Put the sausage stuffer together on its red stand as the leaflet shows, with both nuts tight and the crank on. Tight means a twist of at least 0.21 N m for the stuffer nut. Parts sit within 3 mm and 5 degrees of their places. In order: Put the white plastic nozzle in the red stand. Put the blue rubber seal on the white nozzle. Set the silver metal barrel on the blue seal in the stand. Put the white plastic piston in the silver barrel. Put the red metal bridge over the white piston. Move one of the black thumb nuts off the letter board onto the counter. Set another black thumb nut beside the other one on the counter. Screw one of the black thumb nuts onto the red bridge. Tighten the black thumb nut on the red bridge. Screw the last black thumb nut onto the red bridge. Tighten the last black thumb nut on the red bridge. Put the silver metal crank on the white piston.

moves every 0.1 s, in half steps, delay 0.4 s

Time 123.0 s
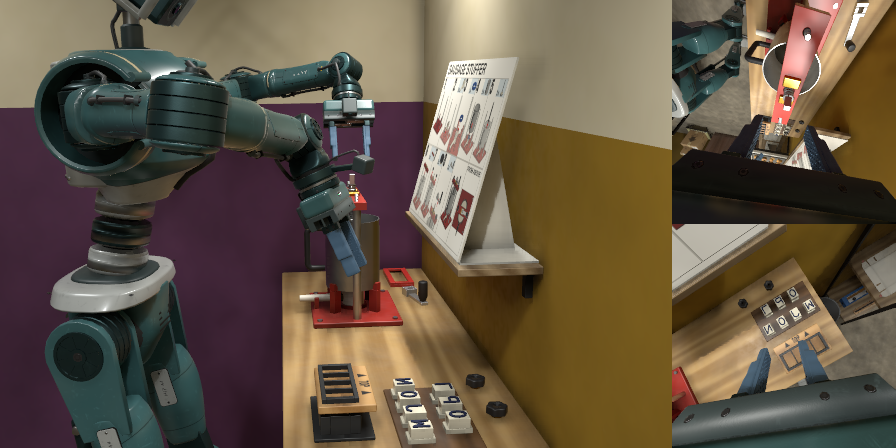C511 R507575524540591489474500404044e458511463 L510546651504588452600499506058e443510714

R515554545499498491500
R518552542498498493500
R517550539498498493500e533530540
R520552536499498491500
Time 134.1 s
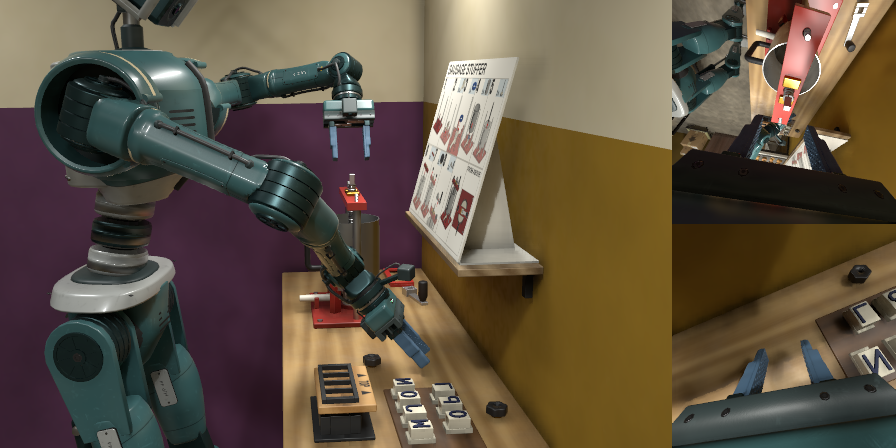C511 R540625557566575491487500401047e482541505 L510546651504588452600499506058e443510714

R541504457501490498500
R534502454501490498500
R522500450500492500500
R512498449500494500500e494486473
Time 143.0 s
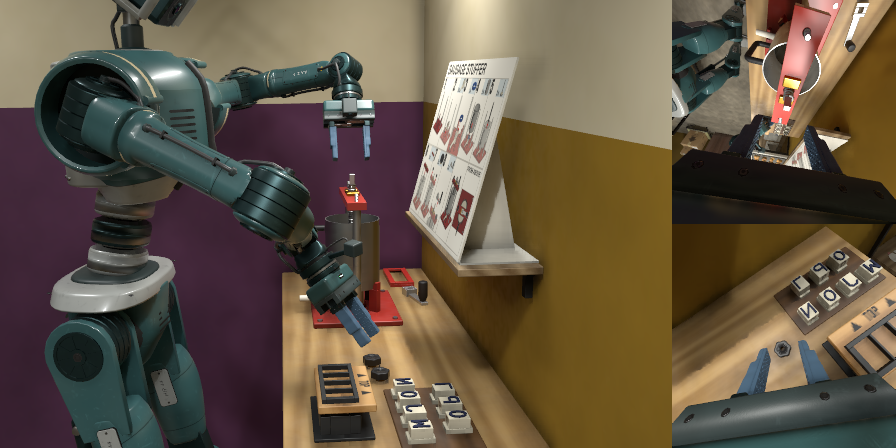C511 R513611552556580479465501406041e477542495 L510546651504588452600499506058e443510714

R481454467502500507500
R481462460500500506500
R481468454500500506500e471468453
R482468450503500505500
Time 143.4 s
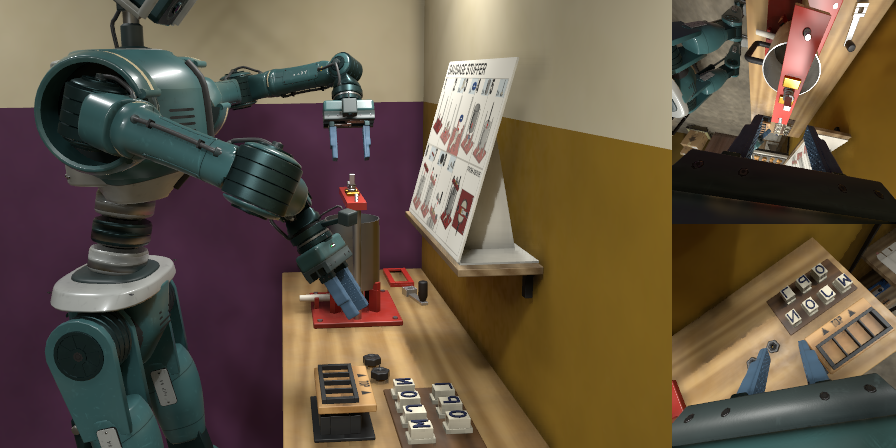C511 R508596545550585482465501406041e474532483 L510546651504588452600499506058e443510714

R484468446503500505500
R486468441502500507500
R485472434
R485474430501500504500
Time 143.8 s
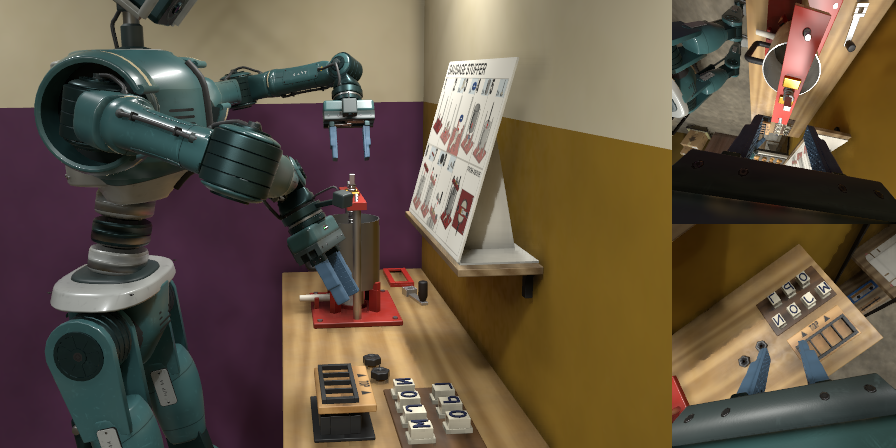C511 R504589537547587483465500406041e470527475 L510546651504588452600499506058e443510714

R482476427502500507500e419474446
R484482427503498505500
R486488432501498504500
R491494451
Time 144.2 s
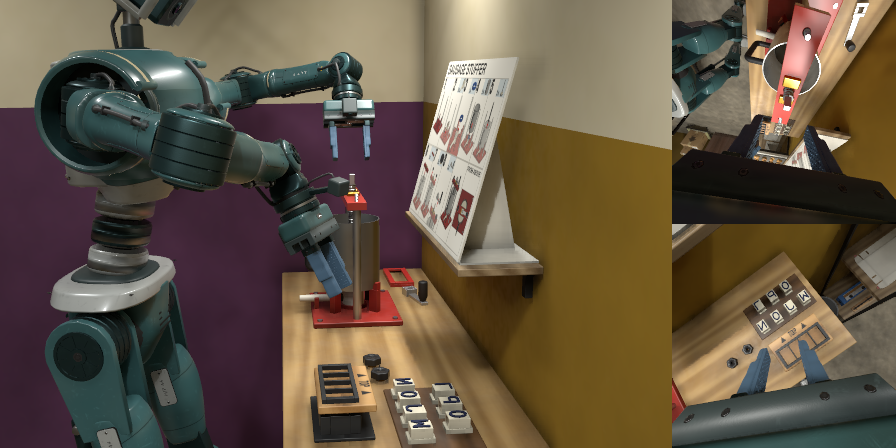C511 R500582521543589484466500406041e454520460 L510546651504588452600499506058e443510714

R495498469501500503500
R499500485 L500500500
R501500496500502500500
R502500501
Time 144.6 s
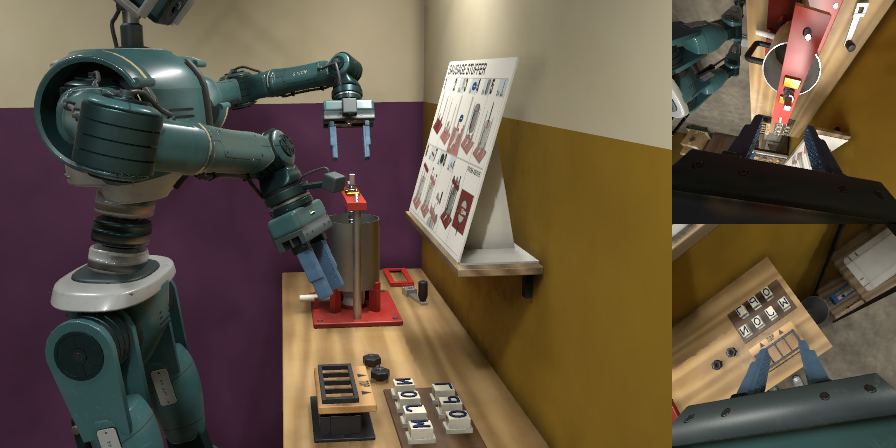C511 R497579508540590486467500406041e440517453 L510546650504588452600499506058e443510714

hold
L501500498502500501488
L499498489504500501500
L497494476506502502500
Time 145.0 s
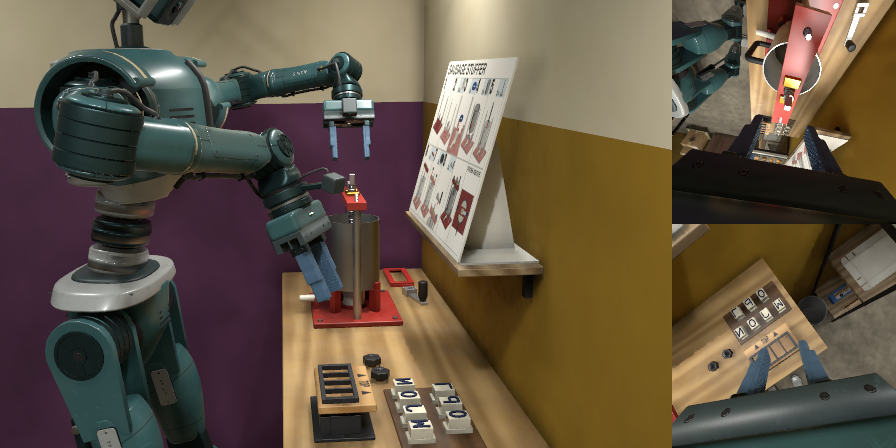C511 R497578505540591486466500406041e435516451 L510546650504588452600499506058e443510714

L495490456510506501500
L496488442515508501500
L497490432517508499500
L498494428517508499500
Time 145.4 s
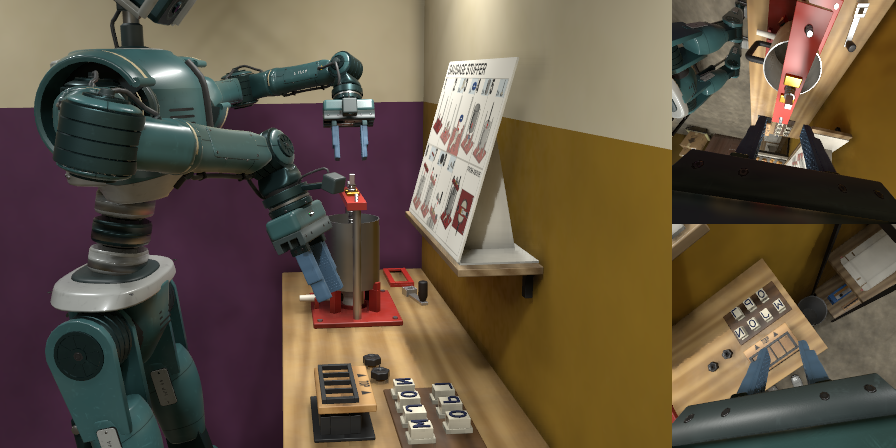C511 R497578505540591486466500406041e435516451 L510546649503589454600500506046e444509714

L499500430516508501500
L500506435516508501500
L503512434515510499500e560462452
L503516434511510497500
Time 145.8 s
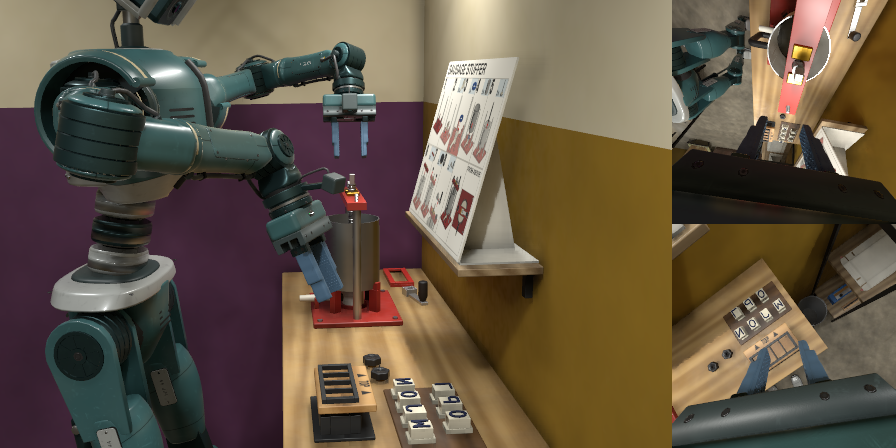C511 R497578505540591486466500406041e435516451 L509544636500593464600499500046e454503710

L503524434511510497500
L501534433511510499500
L501542437511510499500
L503548440511510497500e551488432
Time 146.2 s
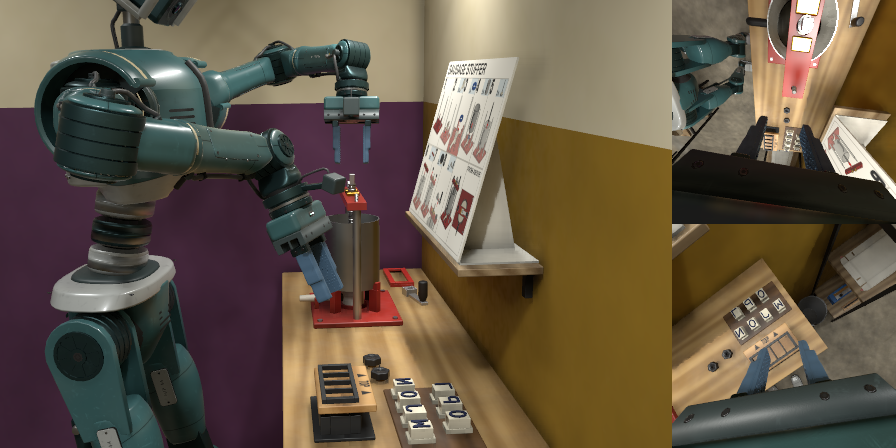C511 R497579505540591486466500406041e435516451 L509546619498597477600500492046e472493697

L501550444513510498500
L500550448511508497500
L501552452509508497500
L503552453507508498500
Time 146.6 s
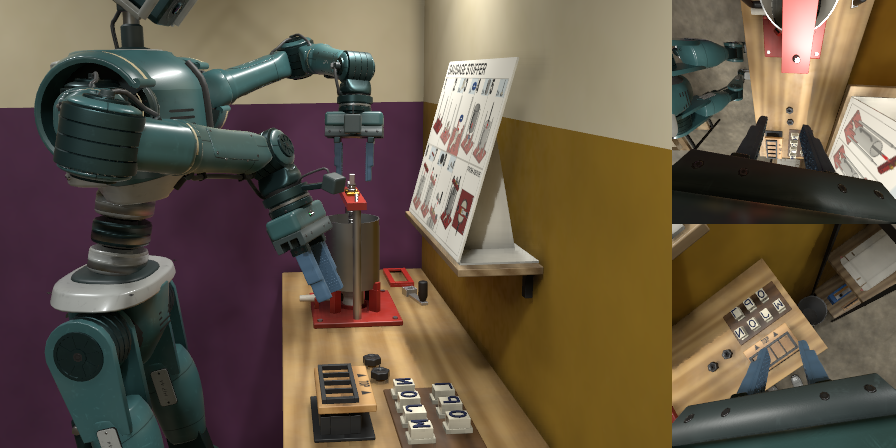C511 R497578505540591486466500406041e435516451 L509555605498599486599500484046e484490683

L503552451504506499500
L504554449503504499500
L506556449503504499500
L508560450503504499500
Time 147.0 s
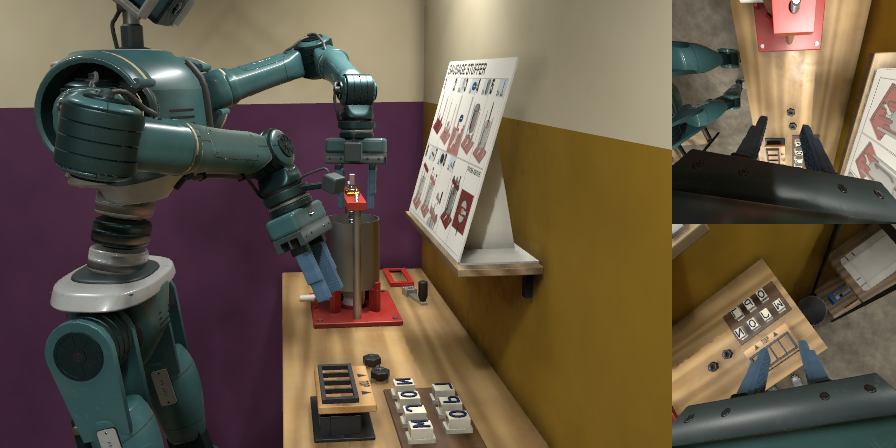C511 R497578505540591486466500406041e435516451 L510566594498600494598500478046e493492669

L510564455e520530439
L512568458503502499500
L509570461503504499500
L508572463503504499500
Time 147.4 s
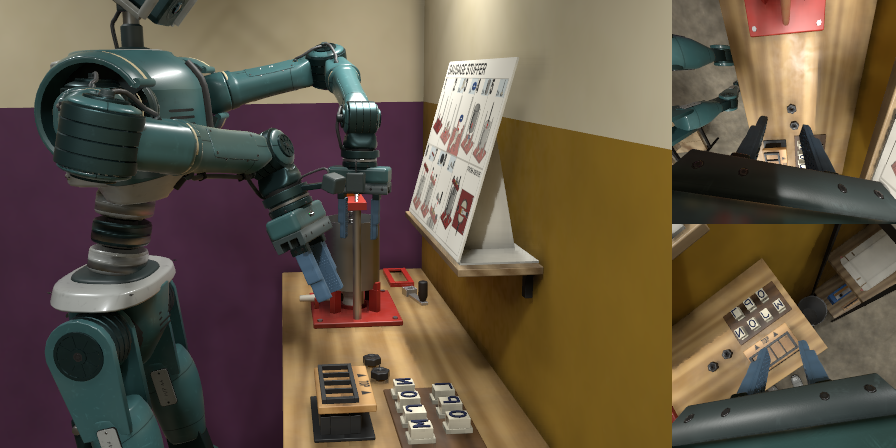C511 R497578505540591486466500406041e435516451 L511577584499600496597500475046e498496659

L508570469503504499500
L508570475501504498500
L507568483501504498500
L506564487501502498500
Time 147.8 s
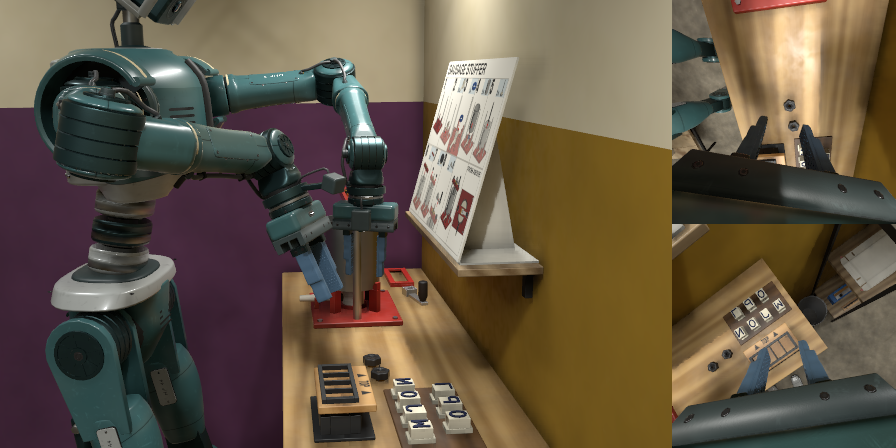C511 R497579505540591486466500406041e435516451 L513593575499600499596501473046e502505645

L503562490
L502560494
L501544498
L499528502
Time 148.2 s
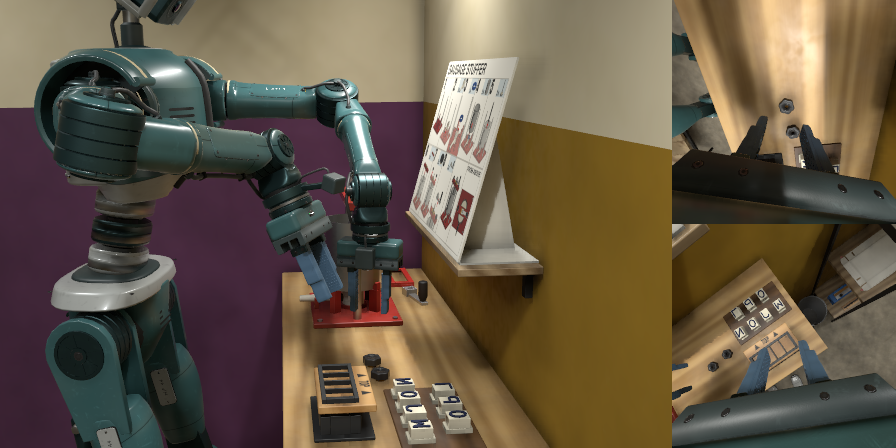C511 R497578505540591486466500406041e435516451 L515608570499600500595501470046e502515636

L501514503
hold
hold
hold
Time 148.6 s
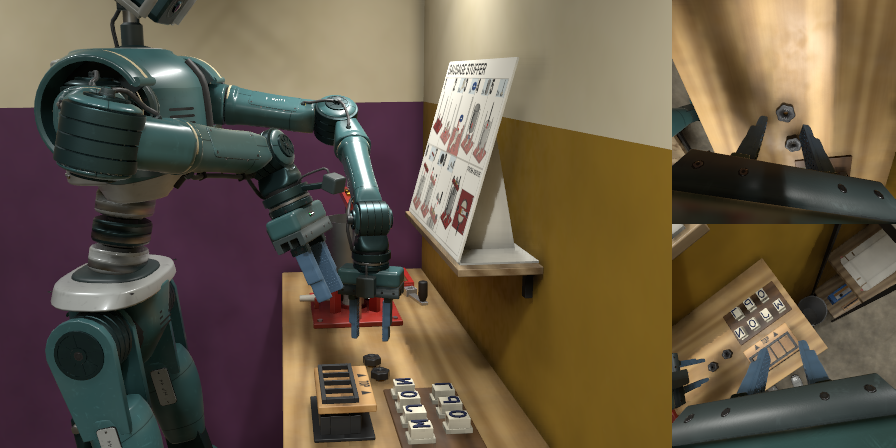C511 R497578505540591486466500406041e435516451 L515619569500600500595500470046e501524632

hold
L499504502500500500503
L501510503
L501518504500500500497
L501522504
L501526503
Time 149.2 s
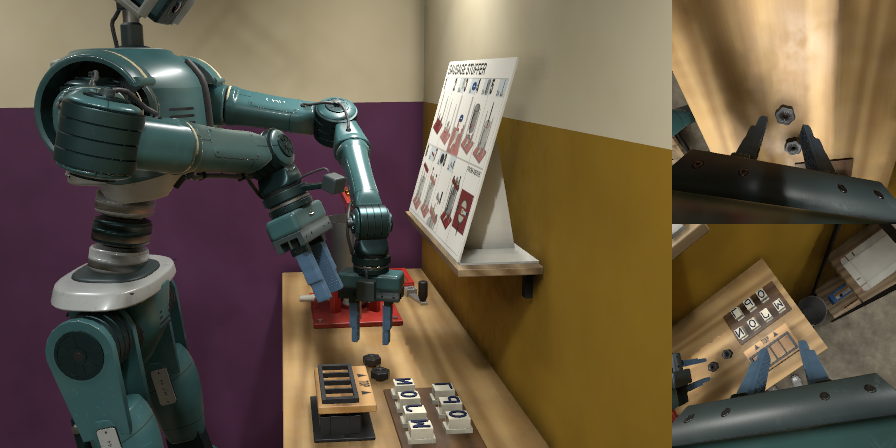C511 R497578505540591486466500406041e435516451 L515620569500600500595500470046e501525632

L502528501
L502526501
L501522503
L499516502
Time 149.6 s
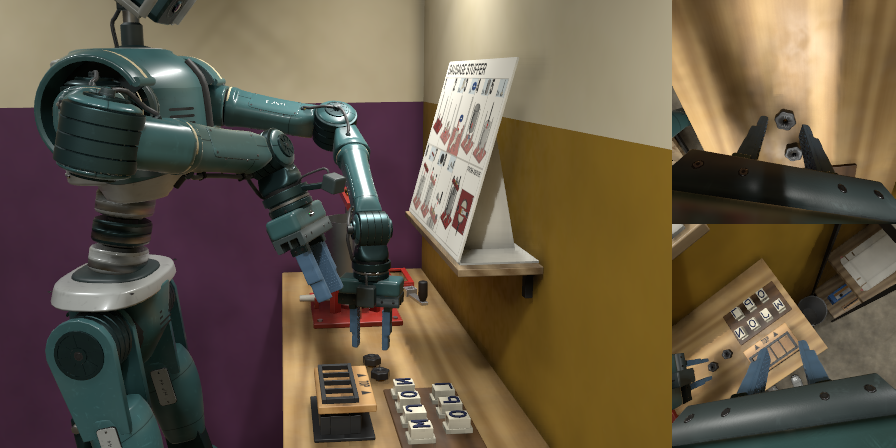C511 R497578505540591486466500406041e435516451 L515624570500600500595500470044e501527632

L500510500
L500506500
hold
hold
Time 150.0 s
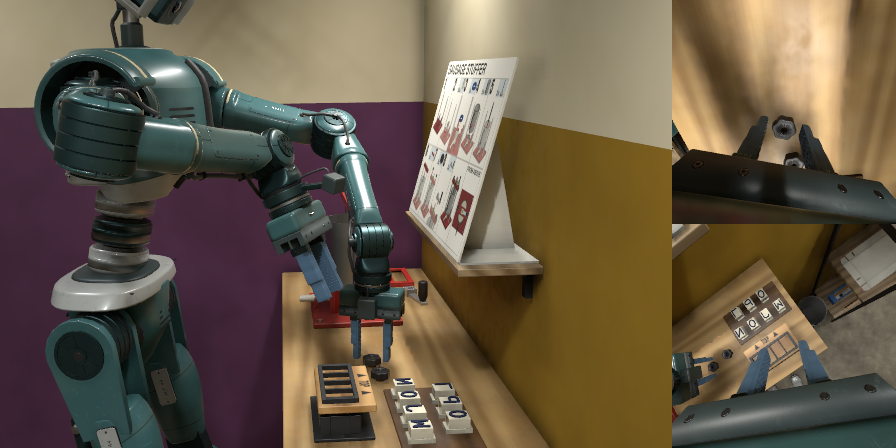C511 R497578505540591486466500406041e435516451 L515630571500600500595500470044e500531631

L500498500501500498460
L500498500501500498460
L500500500500500500460
hold
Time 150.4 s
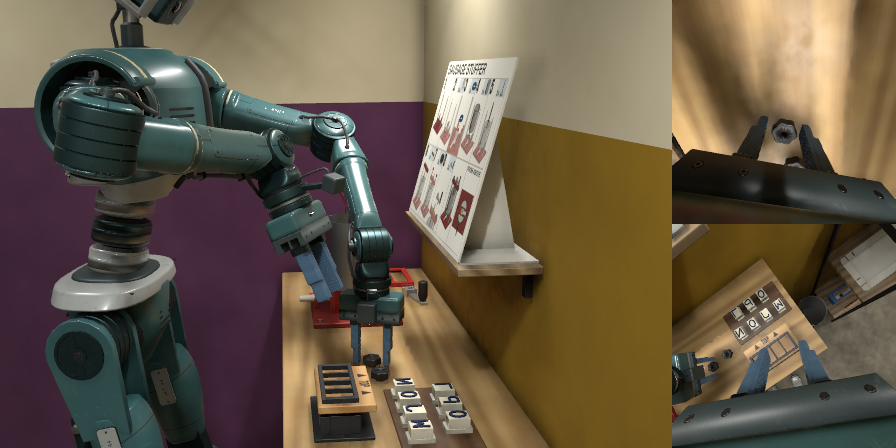C511 R497578505540591486466500406041e435516451 L515631571500600500595500470044e500532630

hold
hold
hold
hold
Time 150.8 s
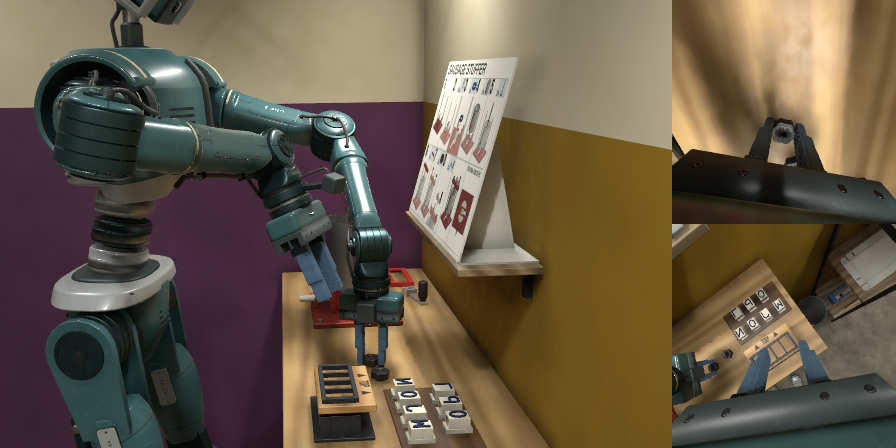C511 R497578505540591486466500406041e435516451 L515631571501600500595499470028e500532630

L500486500
L499468497
L499448497e510458507
L496434501
L494424504
L495422509
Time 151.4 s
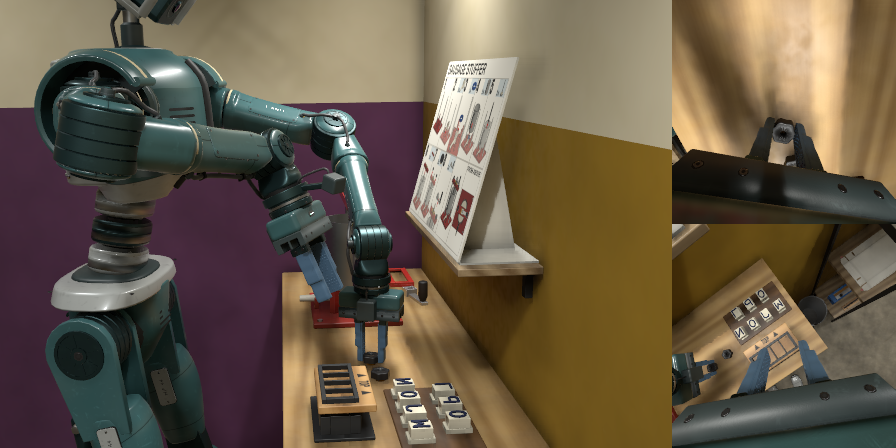C511 R497579505540591486466500406041e435516451 L515629571501600500595500470027e500531631

L497422510502498501500
L496424511501494503500
L497424516499490502500
L495426522500486500500
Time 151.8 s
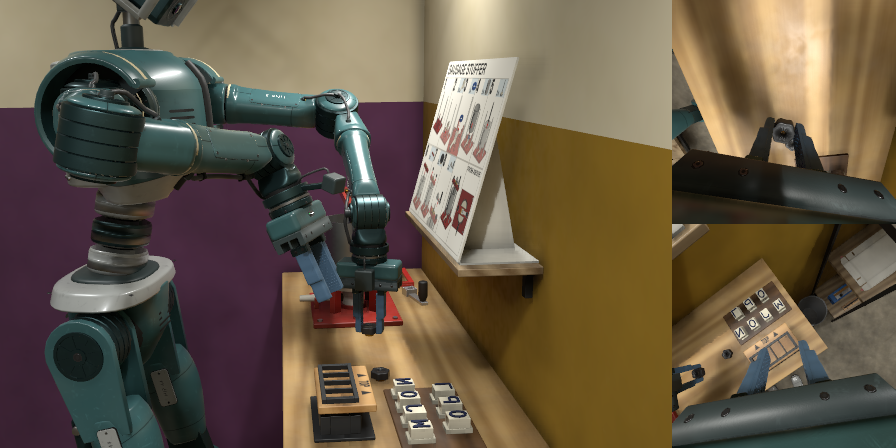C511 R497578505540591486466500406041e435516451 L514614571501600500595499470027e502521634

L493428527500486500500
L493430535502486501500
L493428542502486501500e487448546
L492428544500486500500
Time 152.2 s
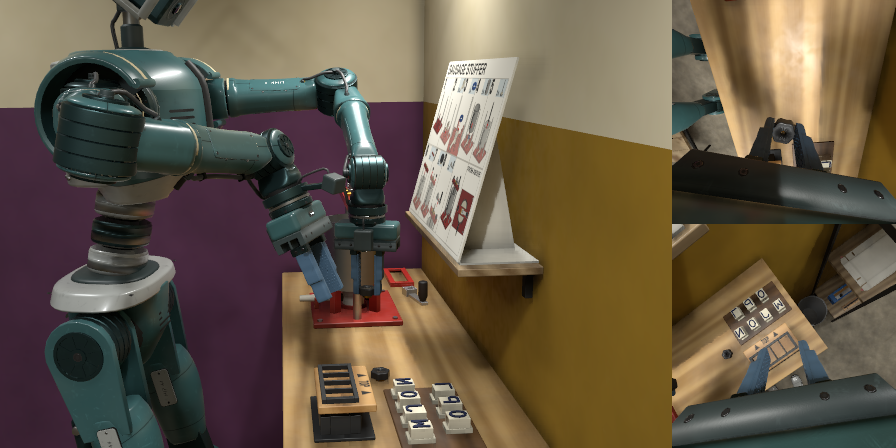C511 R497579505540591486466500406041e435516451 L514597574500600500597500476027e502510641

L493430548500486500500
L494432553501486503500
L493438554501486503500
L492442558500486500500
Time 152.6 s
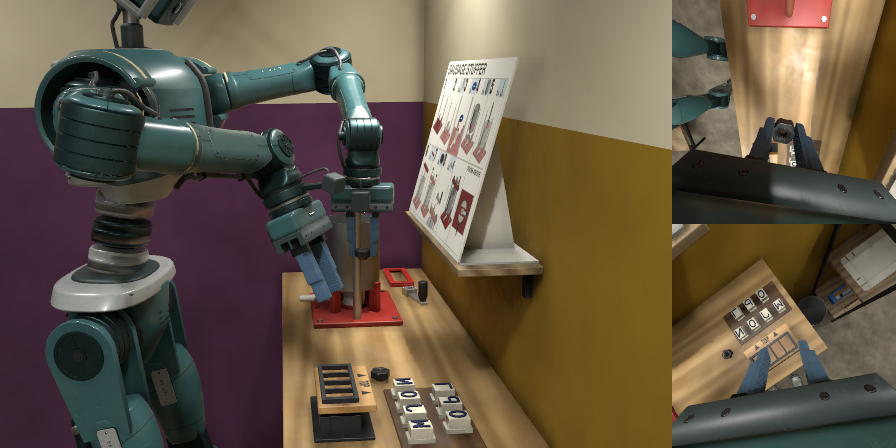C511 R497578505540591486466500406041e435516451 L512581582501600501599499486027e500499650

L494448559500482500500
L497450560500476500500e463474555
L502452564502474501500
L503452568502474501500
